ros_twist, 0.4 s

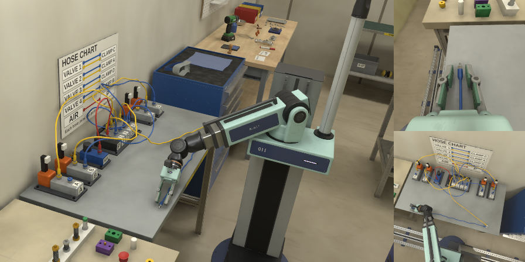R 484 -380 24, 82 5 -58, 5 -100 0, 26. Base. Camera 1712 34 1020, -86 -22 -46, -31 94 12

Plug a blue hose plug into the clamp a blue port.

twist: {linear: {x: 0.000, y: -0.001, z: -0.004}, angular: {x: 0.00, y: 0.00, z: 0.00}}
gripper: {position: 0.000}
cmd_vel: {linear: {x: 0.000, y: 0.000}, angular: {z: 0.000}}
